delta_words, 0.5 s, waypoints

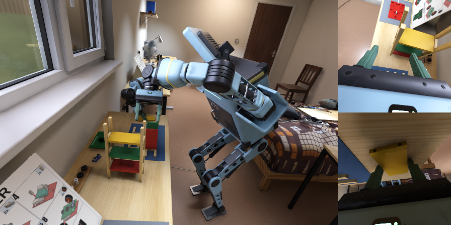R -113 568 1048, 53 83 14, -25 0 97, 59. L -57 341 620, 1 71 -71, -100 0 -1, 76. Base. Camera 581, 4 44 90, 100 -10 0

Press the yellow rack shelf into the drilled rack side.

R up 26 close 11 L left 1 ccw 1 open 1 B500500500
